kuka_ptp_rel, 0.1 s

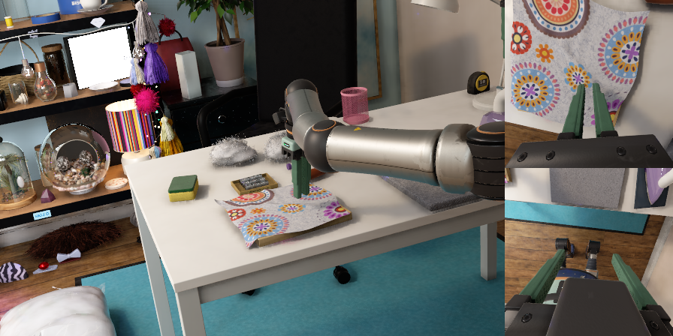R joints 130 20 -90 82 126 -108 67, 386 -76 1084, 0 0 -100, 0 -100 0, 80. L joints 85 34 -78 51 76 -87 -144, 616 333 803, 15 5 -99, 34 -94 0, 12. Torso joints 205. Camera -686 781 1396, 90 -24 -36, -30 -95 -13

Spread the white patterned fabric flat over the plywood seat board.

R: PTP_REL {A1 -0.04, A2 0.04, A3 -0.02, A4 -0.02, A5 -0.03, A6 0.00, A7 -0.07}
L: PTP_REL {A1 -0.22, A2 -1.09, A3 0.13, A4 -0.20, A5 1.01, A6 -2.26, A7 0.75}
